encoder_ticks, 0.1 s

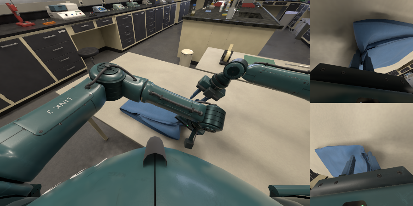R joints 86 60 -92 106 94 -64 -106, 476 -212 69, 17 34 -92, -46 -80 -38, 38. L joints 87 -16 -104 92 64 -96 75, 365 -121 27, 46 18 -87, 48 78 41, 11. Torso joints 325. Base. Head 0 48. Camera 108 0 451, 67 0 -74, 0 -100 0
3024,2730,1003,3259,3115,1320,844,38,3033,1867,860,3090,2771,957,2896,11,325,0,0,2048,2049,2594

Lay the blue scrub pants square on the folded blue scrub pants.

3029,2718,1002,3254,3110,1307,854,49,3030,1869,858,3089,2771,964,2893,5,325,0,0,2048,2049,2594
